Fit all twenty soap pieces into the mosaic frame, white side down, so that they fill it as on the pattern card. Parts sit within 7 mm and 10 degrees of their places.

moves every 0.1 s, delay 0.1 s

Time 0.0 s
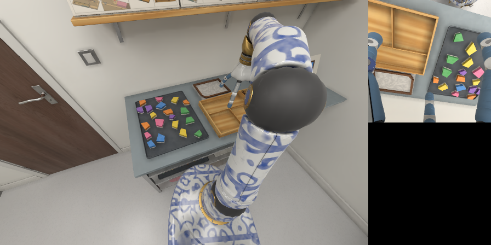C552 R559594363500600500400500493142t500418647i571541647m429541647e537533285

hold
R500497500
R500490500e500491500
R500482500e500482500
R500476500e500478500
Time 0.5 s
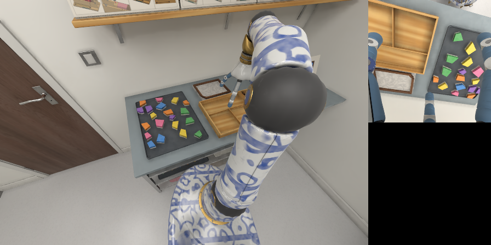C552 R559593363500600500400500493142t500418647i571541647m429541647e537534285

R500475500e500479500
R500477500e500479500
R500482500e500479500
R500490500e500483500
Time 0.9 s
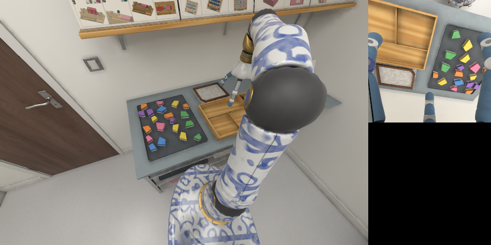C552 R559592364500600500400500493142t500418647i571541647m429541647e537534285

hold
hold
hold
hold
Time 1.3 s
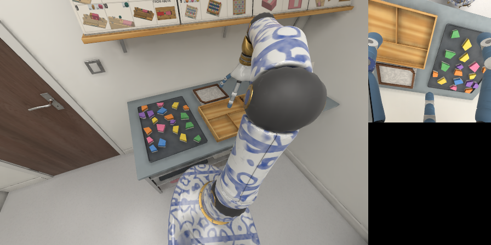C552 R559594363500600500400500493142t500418647i571541647m429541647e537533285

hold
B501497501
B504490505
B508481509
R502500501 B511471514
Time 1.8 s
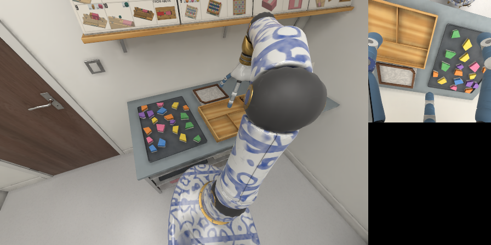C552 R559594364500600500400500493142t500418647i571541647m429541647e538533285

B515463518
B518455522
B521448525
B523443528
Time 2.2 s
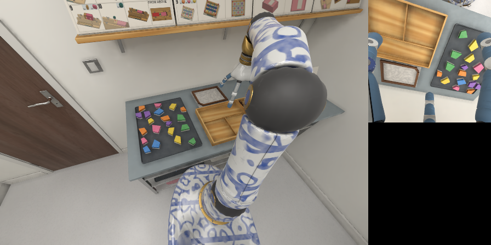C552 R559594364500600500400500493142t500418647i571541647m429541647e538533285

B525439529
B526437530
B526437531
B526438530
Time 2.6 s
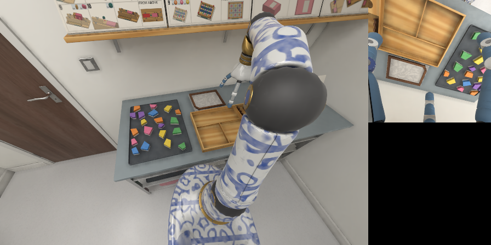C552 R559594364500600500400500493142t500418647i571541647m429541647e537533285

B524440529
B523444527
B520450524
B517456521
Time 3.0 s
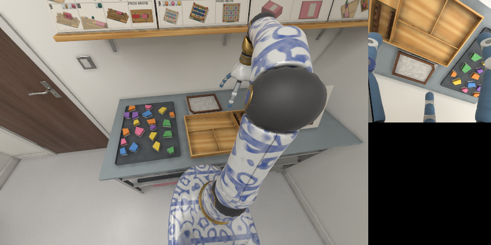C552 R559594363500600500400500493142t500418647i571541647m429541647e537533285

B514464517
B511474512
B507484508
B503493504
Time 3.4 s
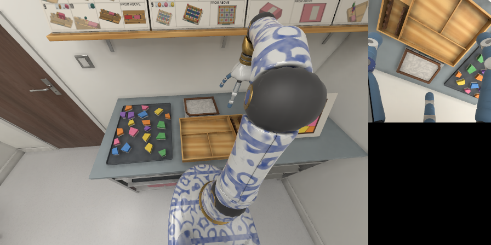C552 R559594363500600500400500493142t500418647i571541647m429541647e537533285

hold
hold
hold
hold
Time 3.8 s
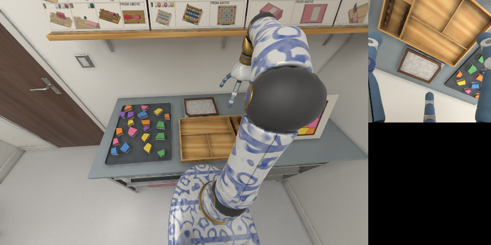C552 R559594363500600500400500493142t500418647i571541647m429541647e537533285

hold
hold
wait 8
R491505499t500503500i498499500m502499500
R479511498t500508500i493496500m507496500
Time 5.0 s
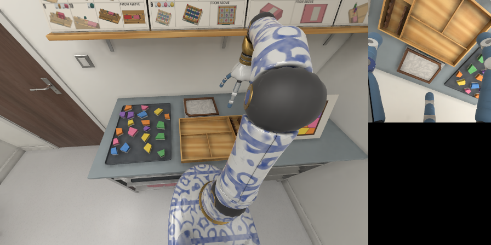C552 R559594363500600500400500493142t500418647i571541647m429541647e537533285

R465518496t500512500i490494500m510494500
R455525495t500511500i491495500m509495500
R449528494t500508500i491495500m509495500
R445530494t500506500i491495500m509495500
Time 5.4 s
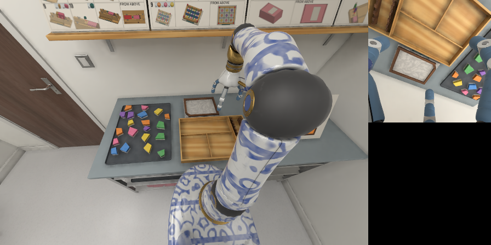C552 R545601362501600500400501493124t500430647i561535647m439535647e536532281

R444531494t500505500i491495500m509495500
R444530494t500505500i491495500m509495500
R443529494t500506500i491495500m509495500
R442529493t500507500i491494500m509495500
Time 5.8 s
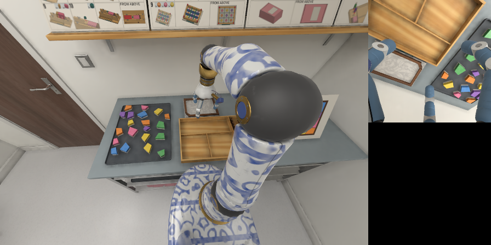C552 R521615359501600500400501494104t500437647i551529647m449529647e532533281

R443530494t500508500i490494500m510494500
R443530495t500508500i490494496m510494496
R443529495t500508500i490494492m510494492
R442529494t500508500i496498496m504498496
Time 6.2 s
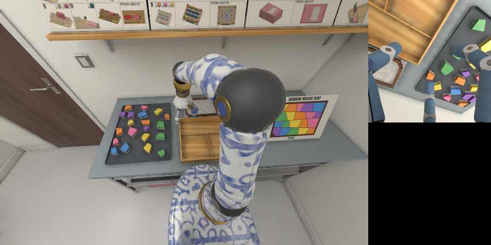C552 R496628357501600500400501493080t500446647i539522646m461523646e525535287

R442530494t500510497i496498494m504498494
R443530495500499501500t500511492e468516516
R446528496t500506498i495497498m505497498
R451525496t500512499i485491493m515491493
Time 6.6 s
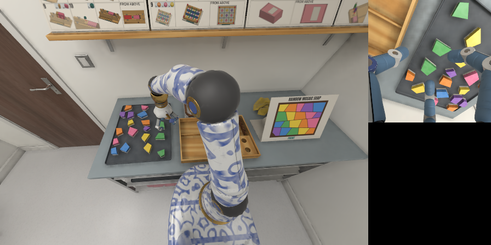C552 R471641354501600499400501493060t500459644i532518639m468519639e512541295

R464519497t500502498i501500500m499500500
R476513499t500505496i498499500m502499500
R488506500t500496498i505503499m495503499
Rt500498497i505503501m495503501
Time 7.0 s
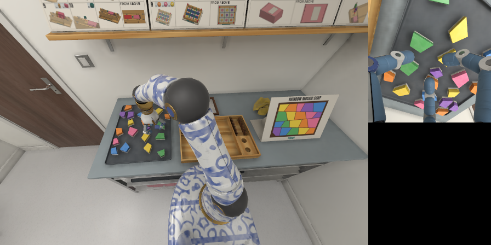C552 R455649352501600499400501493048t500466641i527515637m473515637e502547299

hold
hold
Rt500500499
hold
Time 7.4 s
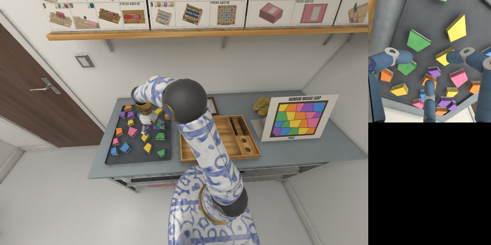C552 R454650352500600500400500493056t500464638i531518638m469518638e501547299

hold
R501499501
hold
R500499500
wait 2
R499503507500508500500t500502499i499500500m501499500
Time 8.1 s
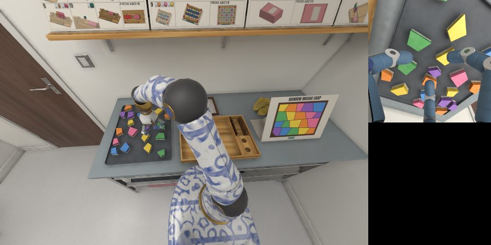C552 R454649352500600500400500493056t500464637i532518638m468518638e502547299

R498507516500517500500t500505498i494497498m506497498
R496512525500528500500t500501498i498499497m502499497
R496516532501538500500t500503499i495497498m505497498
R495520537501544500500t500507497i490494496m510494496
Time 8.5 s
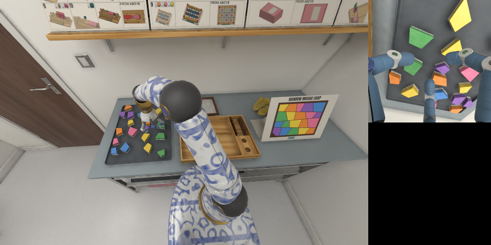C552 R453652359500600499401500517049t500467636i528516636m472516636e498551303

R494523540501548500500t500499500i502501500m498501500
R495524542501550501500
R496525543501550501500
R496526540501546501500
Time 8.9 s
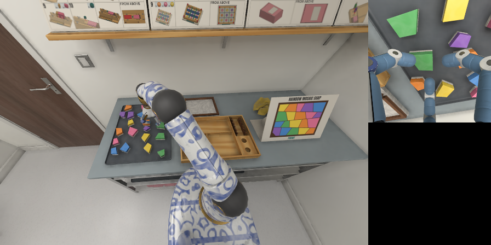C552 R451662375501600499435501576046t500468635i527515635m473515635e490565312

R494525536501541500500
R495519528501531500500
R498513519501521501500
R500507509501510501500
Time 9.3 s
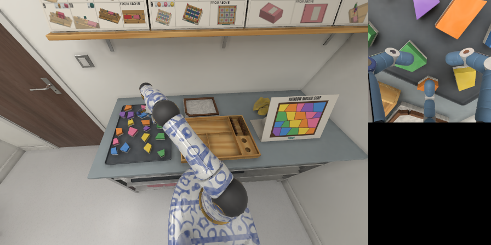C552 R449672390501600499490501599052t500466635i530517635m470517635e485584322

R500502503501503501500
hold
hold
hold
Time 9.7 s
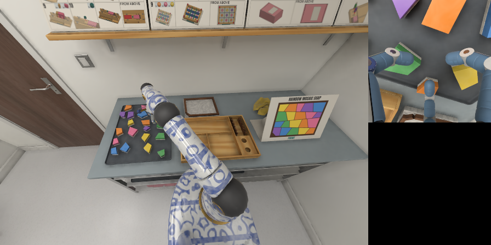C552 R448673393500600500499500600052t500466635i530517635m470517635e485587324

B500504500
B500513500
B501523500
B501530500
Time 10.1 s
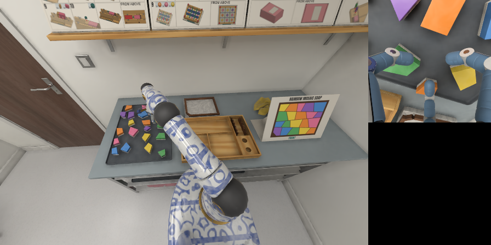C552 R448673393499600500499500600052t500466635i530517635m470517635e484587324

B501537500
B501542500
B501545500
B501545500
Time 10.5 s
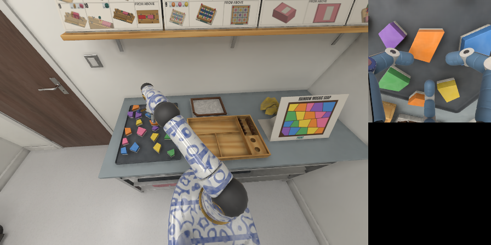C552 R448673393500600500499500600052t500466635i530517635m470517635e485587324

B501544500
B501541501
B500536500
B500528500
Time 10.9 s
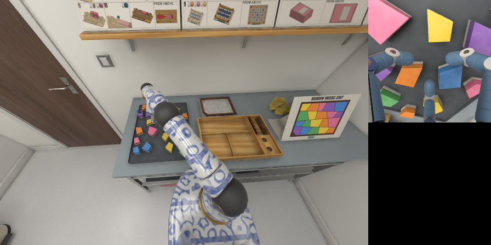C552 R449673393500600500499500600052t500466635i530517635m470517635e485587324

B500520500
B501511500
hold
hold
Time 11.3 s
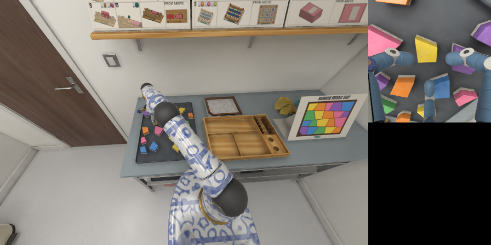C552 R449673393500600500499500600052t500466635i530517635m470517635e486587324

hold
hold
hold
hold
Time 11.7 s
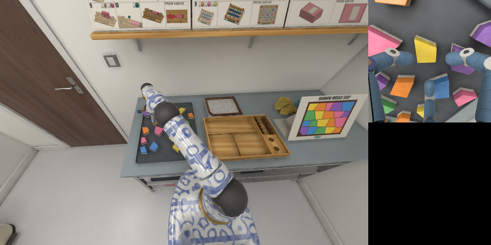C552 R448673393500600500499500600052t500466635i530517635m470517635e485587324

R503508500
R505516500500499500500
R504518499
R502515499
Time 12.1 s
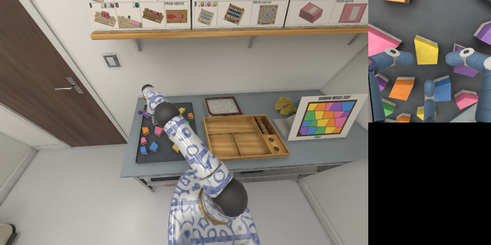C552 R449677393500600500498500600052t500466635i530517635m470517635e485588324

R500508499
R500502500
hold
hold
R500500500
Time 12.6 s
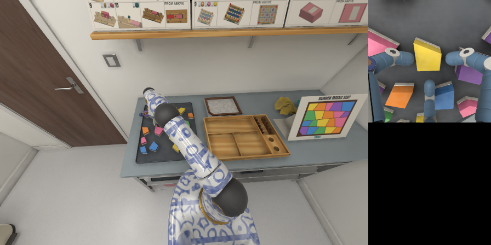C552 R450681392500600500498500600052t500466635i530517635m470517635e485589325

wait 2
R499500499
hold
R500500500
hold
Rt500503498i498499497m502499497
Rt500509497i493496497m507496497
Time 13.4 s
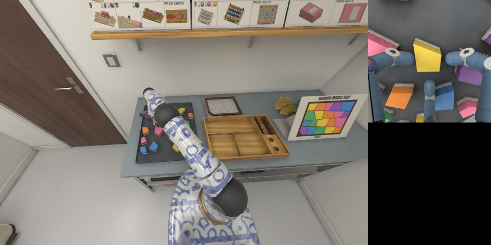C552 R450681392500600500498500600052t500466635i530517635m470517635e485589325

Rt500511498i490494498m510494498
Rt500500499i498499500m502499500
Rt500500498i496498497m503498497
Rt500503496i493495494m505497495
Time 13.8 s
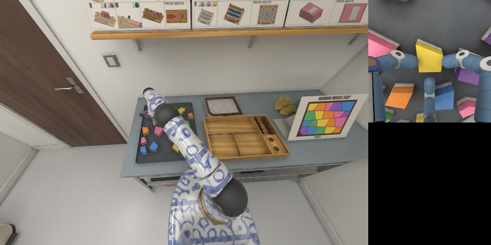C552 R450681392500600500498500600039t500472633i524514634m477513633e485589325

Rt500503498i495497496m504498497
Rt500508498i493494497m506497498
hold
Ri494493497
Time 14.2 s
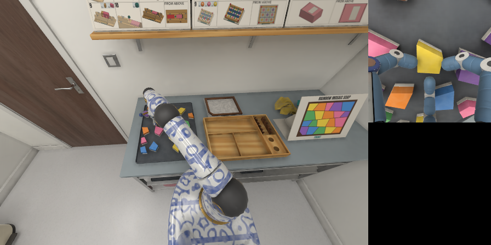C552 R450681392500600500498500600033t500473632i521516632m482510629e485589325

Rt500507497i494491496m502499500
R500499500
R500495500m501499500
R501488500t500507496i494490495
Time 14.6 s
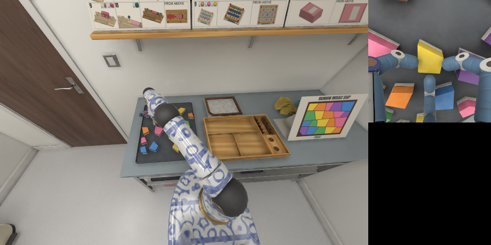C552 R450681392500600500498500600031t500473633i521516632m485509629e485589325

R501479500
R501473501500499500500
R504474503500495500500
R508480505501490499500
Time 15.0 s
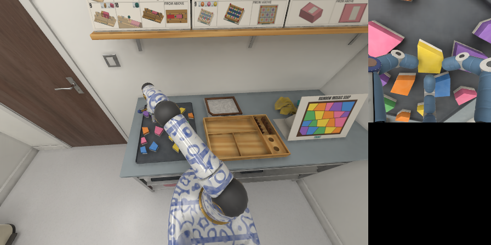C552 R450671393499600500496500600031t500474633i521516632m485508629e486585324

R514487510502482499500
R519493516502474500500i494489495
R526495522503465499500
R530495525504459499500
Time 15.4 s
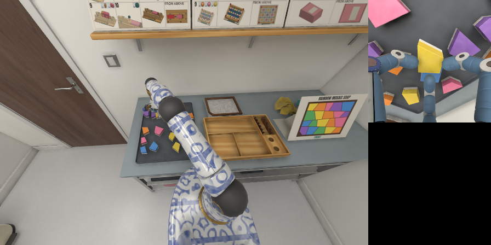C552 R457667398500600503466497594031t500473633i521516632m485508629e490581325

R532495527505455498500
R533497527505454497500
R534499528505454496500
R534500529505454495500
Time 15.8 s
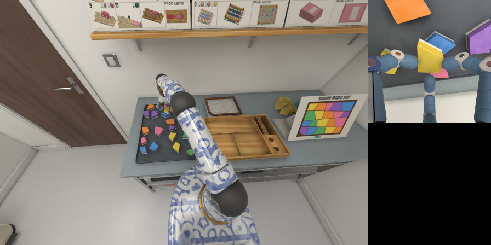C552 R470665410499600509415494552031t500473633i522516632m485508629e499580331

R534501528506453495500t500508496i495488496
R534502528506453494500
R534502527506454493500
R534502528506454492500
